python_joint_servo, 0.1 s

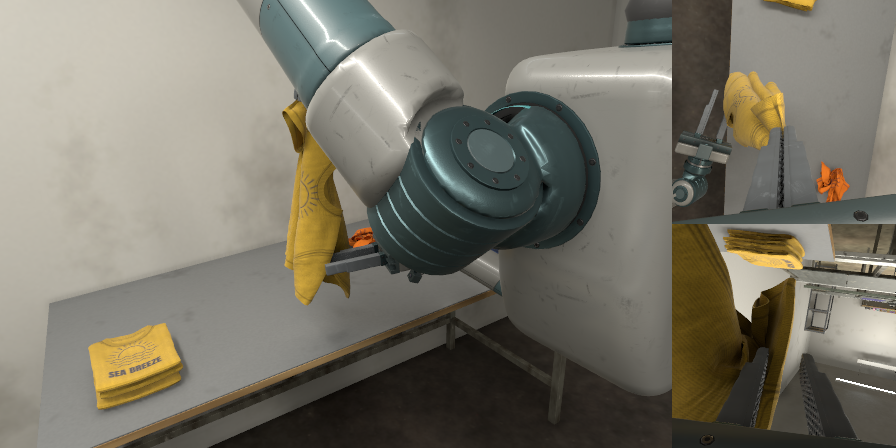R joints 19 8 -20 96 83 -55 -61, 629 74 238, 31 95 -7, -95 32 0, 34. L joints 137 13 -122 80 -59 77 158, 682 74 596, 30 7 -95, 93 22 31, 2. Torso joints 841. Base. Camera -194 486 665, 83 -44 -34, -49 -87 -8
right.servo_j([0.337, 0.132, -0.346, 1.677, 1.442, -0.956, -1.056])
right.gripper.move(0.034)
left.servo_j([2.389, 0.222, -2.123, 1.402, -1.028, 1.345, 2.756])
left.gripper.move(0.002)
torso.move(0.841)
base.move(0.000, 0.000, 0.000)

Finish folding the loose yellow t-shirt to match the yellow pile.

right.servo_j([0.337, 0.132, -0.346, 1.678, 1.442, -0.957, -1.055])
right.gripper.move(0.026)
left.gripper.move(0.000)
